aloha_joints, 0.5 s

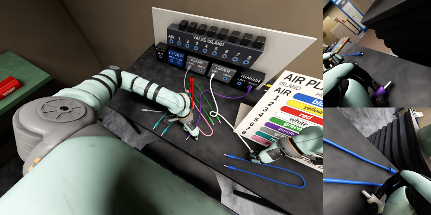R joints 92 74 -123 113 -60 52 29, 331 -256 11, 20 18 -96, -86 50 -9, 2, tips 15 28 90, 15 48 92, 5 38 53. L joints 56 44 -76 121 87 -56 -9, 277 5 2, -1 -5 -100, 26 96 -5, 2, tips 16 -28 90, 15 -48 91, 5 -38 53. Torso joints 275. Base. Head 30 56. Camera 101 35 535, 40 28 -87, 50 -87 -5
[0.969, 0.762, -1.325, 2.111, 1.520, -0.970, -0.156, 0.03, 0.016, -0.028, 0.090, 0.015, -0.048, 0.091, 0.005, -0.038, 0.053, 1.607, 1.300, -2.152, 1.970, -1.040, 0.913, 0.501, 0.02, 0.015, 0.028, 0.090, 0.015, 0.048, 0.092, 0.005, 0.038, 0.053, 0.275, 0.000, 0.000, 0.000, 0.522, 0.977]

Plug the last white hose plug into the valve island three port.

[0.969, 0.762, -1.325, 2.111, 1.520, -0.970, -0.156, 0.06, 0.016, -0.026, 0.090, 0.015, -0.050, 0.092, 0.005, -0.038, 0.053, 1.607, 1.300, -2.152, 1.970, -1.040, 0.913, 0.500, 0.00, 0.017, 0.045, 0.081, 0.018, 0.033, 0.082, 0.005, 0.038, 0.053, 0.275, 0.000, 0.000, 0.000, 0.522, 0.977]
